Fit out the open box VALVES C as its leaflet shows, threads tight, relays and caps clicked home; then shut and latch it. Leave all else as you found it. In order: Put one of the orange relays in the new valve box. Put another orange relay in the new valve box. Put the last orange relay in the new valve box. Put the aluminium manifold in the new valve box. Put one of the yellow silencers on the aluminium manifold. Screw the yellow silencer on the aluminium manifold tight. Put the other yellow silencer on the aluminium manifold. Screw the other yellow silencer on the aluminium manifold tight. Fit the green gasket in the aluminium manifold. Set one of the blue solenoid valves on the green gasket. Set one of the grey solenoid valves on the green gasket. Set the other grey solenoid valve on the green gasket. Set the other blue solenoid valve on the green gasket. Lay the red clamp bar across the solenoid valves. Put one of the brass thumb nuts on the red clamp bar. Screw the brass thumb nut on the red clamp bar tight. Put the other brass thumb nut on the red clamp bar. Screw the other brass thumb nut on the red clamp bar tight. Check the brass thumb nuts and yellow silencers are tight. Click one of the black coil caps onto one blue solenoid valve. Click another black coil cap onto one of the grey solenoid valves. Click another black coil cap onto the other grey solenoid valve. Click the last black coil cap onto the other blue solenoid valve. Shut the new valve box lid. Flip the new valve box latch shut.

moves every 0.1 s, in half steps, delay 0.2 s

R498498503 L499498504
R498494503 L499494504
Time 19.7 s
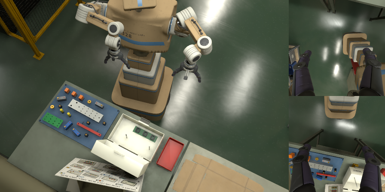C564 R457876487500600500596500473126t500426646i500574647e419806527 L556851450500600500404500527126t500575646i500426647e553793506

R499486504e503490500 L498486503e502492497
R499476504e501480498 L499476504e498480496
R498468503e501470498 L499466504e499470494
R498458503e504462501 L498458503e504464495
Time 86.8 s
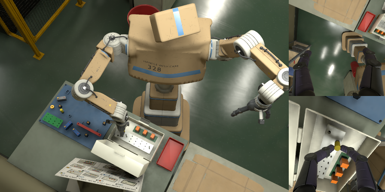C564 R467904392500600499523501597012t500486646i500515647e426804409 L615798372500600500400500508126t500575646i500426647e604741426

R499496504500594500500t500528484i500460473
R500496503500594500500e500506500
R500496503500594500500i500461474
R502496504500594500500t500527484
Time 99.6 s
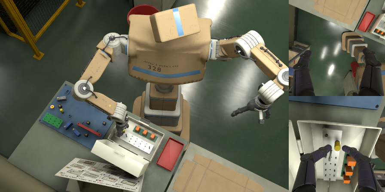C564 R467904392500600500535500594024t500479646i500520646e426805409 L615798372500600500400500508126t500575646i500426647e604741426

R500498503500490500500t500504500i500496500
R499498502500536500500t500504500i500496500
R499498502500574500500t500504500i500501500
R499498502500590500500t500510496i500484493
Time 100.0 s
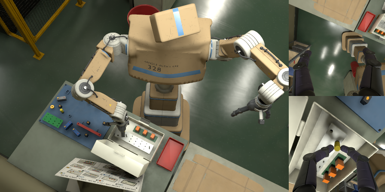C564 R467904392500600500496500600015t500485646i500516647e427802409 L615798372500600500400500508126t500575646i500426647e604741426

R500498503500594500500t500520489i500468482
R500498503500594500500t500528483i500457472e500510500
R500496503500594500500i500459473
R500496503500594500500t500528483i500459473
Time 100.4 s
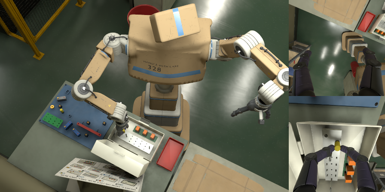C564 R467904392500600500555500583010t500488646i500514646e425806410 L615798372500600500400500508126t500575646i500426647e604741426

R499496504500594500500
R499496504500596500500i500460473
R502496504500596500500e499512502
R502496504500594500500
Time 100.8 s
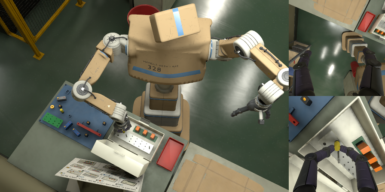C564 R467905392500600500596500527008t500488645i500513645e424808410 L615798372500600500400500508126t500575646i500426647e604741426

R502496504500586500500t500522488i500468482
R505496504500554500500t500508497i500488496
R505496504500514500500t500499500i500501500
R503496502501464498500t500497500i500503500e506488495
